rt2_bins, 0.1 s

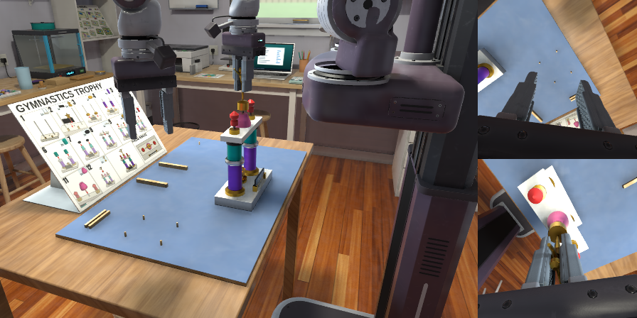R 309 -7 297, 0 0 -100, 94 -35 0, 13. L 381 293 275, 0 0 -100, 71 70 0, 53. Base. Camera 40 790 471, 30 -86 -40, -94 -33 0

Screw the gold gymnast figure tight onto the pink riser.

0 128 128 127 128 128 128 255 128 128 128 128 128 128 112 128 128 128
